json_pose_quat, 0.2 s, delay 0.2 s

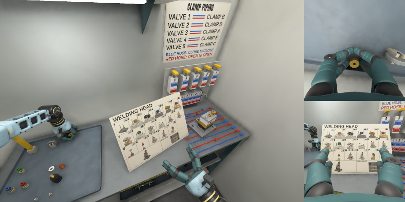R 357 -64 1011, 77 64 7, 64 -77 0, 112, tips 19 -66 131, 19 66 131, -19 66 131, -19 -66 131. L 440 589 871, 0 0 -100, -63 77 0, 0, tips 19 5 131, 19 -8 131, -19 -19 131, -19 19 131. Base. Camera 137 15 1472, 77 12 -62, 16 -99 0
{"right": {"position": [0.357, -0.064, 1.011], "rotation": [0.250, -0.642, -0.233, -0.686], "gripper": 0.112, "thumb": [0.019, -0.066, 0.131], "index": [0.019, 0.066, 0.131], "middle": [-0.019, 0.066, 0.131], "ring": [-0.019, -0.066, 0.131]}, "left": {"position": [0.440, 0.589, 0.871], "rotation": [0.000, 0.336, -0.942, 0.002], "gripper": 0.000, "thumb": [0.019, 0.005, 0.131], "index": [0.019, -0.008, 0.131], "middle": [-0.019, -0.019, 0.131], "ring": [-0.019, 0.019, 0.131]}, "base": [0.000, 0.000, 0.000]}

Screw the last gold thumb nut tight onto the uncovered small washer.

{"left": {"thumb": [0.019, -0.010, 0.123], "index": [0.019, 0.015, 0.119], "middle": [-0.019, 0.003, 0.122], "ring": [-0.019, -0.003, 0.122]}}
